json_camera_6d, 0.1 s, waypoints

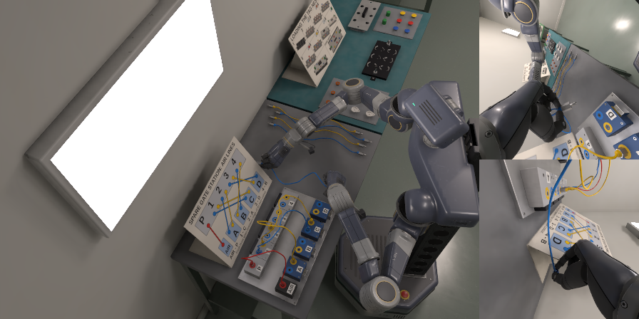R 102 18 1847, -66 26 70, -32 75 -58, 0, tips 14 36 125, 16 57 126, 6 44 65, -10 42 58, -22 41 53. L 329 105 1628, -32 23 92, -51 78 -37, 0, tips 17 -35 107, 19 -55 108, 7 -45 62, -10 -43 55, -22 -42 51. Base. Camera 1633, -11 -55 -83
{"right": {"position": [0.102, 0.018, 1.847], "rotation": [0.677, 0.612, 0.409, -0.324, 0.747, -0.581], "gripper": 0.000, "thumb": [0.014, 0.036, 0.125], "index": [0.016, 0.057, 0.126], "middle": [0.006, 0.044, 0.065], "ring": [-0.010, 0.042, 0.058], "little": [-0.022, 0.041, 0.053]}, "left": {"position": [0.329, 0.105, 1.628], "rotation": [0.800, 0.586, 0.132, -0.508, 0.777, -0.373], "gripper": 0.000, "thumb": [0.017, -0.035, 0.107], "index": [0.019, -0.055, 0.108], "middle": [0.007, -0.045, 0.062], "ring": [-0.010, -0.043, 0.055], "little": [-0.022, -0.042, 0.051]}, "base": [0.000, 0.000, 0.000]}

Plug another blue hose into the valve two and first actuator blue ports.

{"right": {"position": [0.126, 0.007, 1.773], "rotation": [0.742, 0.637, 0.209, -0.399, 0.669, -0.627], "gripper": 0.000, "thumb": [0.015, 0.043, 0.123], "index": [0.017, 0.050, 0.124], "middle": [0.006, 0.044, 0.065], "ring": [-0.010, 0.042, 0.057], "little": [-0.022, 0.041, 0.053]}, "left": {"position": [0.320, 0.099, 1.608], "rotation": [0.742, 0.630, 0.229, -0.515, 0.754, -0.407], "gripper": 0.001, "thumb": [0.019, -0.044, 0.103], "index": [0.020, -0.049, 0.105], "middle": [0.007, -0.045, 0.063], "ring": [-0.010, -0.043, 0.055], "little": [-0.021, -0.040, 0.052]}, "base": [0.000, 0.000, 0.000]}
